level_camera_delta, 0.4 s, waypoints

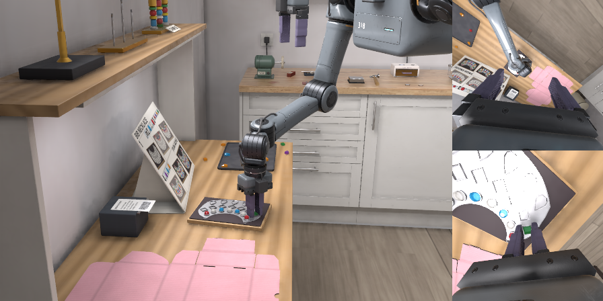R 80 675 1400, 0 100 0, 87 0 50, 19. L 182 169 1434, 0 100 0, 30 0 -95, 94. Base. Camera 709, 0 32 95, 100 1 0

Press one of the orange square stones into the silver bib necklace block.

R500488501500500500499 B500500500
